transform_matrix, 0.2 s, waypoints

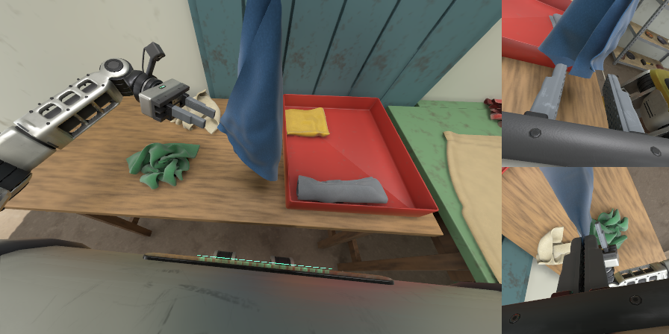R 366 11 1230, 0 21 -98, -94 34 8, 2. L 403 139 1000, -26 -93 -25, -95 20 25, 40. Base. Head 5 58. Camera 109 6 1268, 53 5 -85, 9 -100 0
right matrix: -0.349 -0.937 -0.004 0.366 -0.916 0.340 0.213 0.011 -0.198 0.078 -0.977 1.230; gripper: 0.002
left matrix: 0.180 -0.948 -0.262 0.403 -0.304 0.199 -0.932 0.139 0.936 0.247 -0.252 1.000; gripper: 0.040
base: 0.000 0.000 0.000
head: 0.088 1.011

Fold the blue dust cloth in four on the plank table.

right matrix: -0.348 -0.938 -0.005 0.366 -0.916 0.339 0.214 0.011 -0.199 0.079 -0.977 1.230; gripper: 0.003
left matrix: 0.200 -0.920 -0.337 0.407 -0.338 0.259 -0.905 0.126 0.920 0.295 -0.259 1.000
